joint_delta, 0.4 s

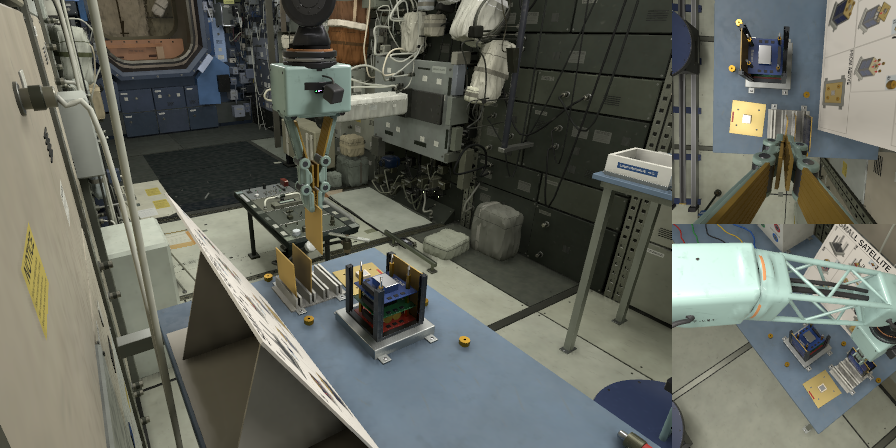R joints 27 53 64 0 62 -112, 914 -447 1026, 1 0 -100, 100 -9 1, 1. Torso joints 152. Camera 1262 250 1327, -45 -79 -42, -87 50 -1

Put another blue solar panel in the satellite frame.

R483480512498514840499
